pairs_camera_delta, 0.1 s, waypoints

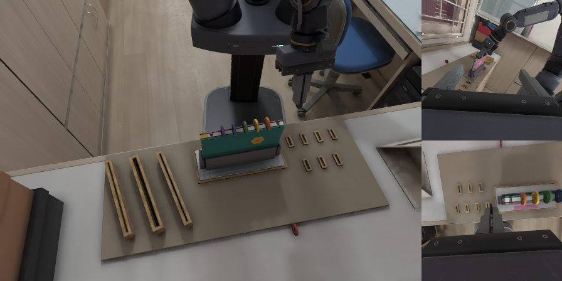R 208 -100 589, 10 77 63, -98 18 -5, 4. L 489 -325 578, -89 44 -14, -46 -87 19, 110. Camera 684, -4 -52 -85

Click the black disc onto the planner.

R: position x=-50 y=+10 z=-3 rotation rx=-1.1 ry=+0.2 rz=+0.2 grip=-4 | L: position x=+0 y=+0 z=+0 rotation rx=+0.0 ry=+0.1 rz=-0.1
